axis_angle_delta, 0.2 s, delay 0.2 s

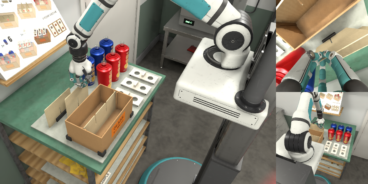R 627 112 154, 0 0 -100, 100 0 0, 5, tips 0 -6 145, 8 -1 147, 6 11 145, -5 11 145, -6 -1 149. Base. Camera 42 810 967, 28 -67 -69, -89 -44 6

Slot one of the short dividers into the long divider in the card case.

position: 0.0 -0.1 6.5; rotation: -0.05 0.02 1.00 9.7; gripper: 3.2; thumb: 0.0 2.7 -2.2; index: -3.8 1.1 -3.9; middle: -2.1 -3.2 -3.3; ring: 2.0 -3.2 -3.3; little: 4.2 1.2 -4.3
base: 0.0 0.0 0.0
